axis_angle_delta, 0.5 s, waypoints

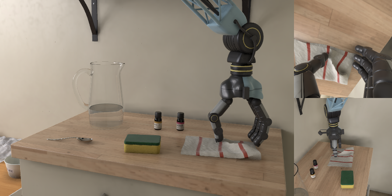R 220 -799 25, -2 -3 -100, -45 -89 4, 77, tips 0 -57 174, 30 44 178, 0 44 178, -30 44 178. Camera -496 -174 327, 89 -41 -21, -42 -91 1

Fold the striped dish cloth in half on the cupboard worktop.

position: -0.1 0.1 2.8; rotation: 0.12 -0.05 -0.99 1.5; gripper: 7.1; thumb: 0.0 0.9 0.2; index: 0.0 0.1 0.0; middle: 0.0 0.1 0.0; ring: 0.0 0.1 0.0
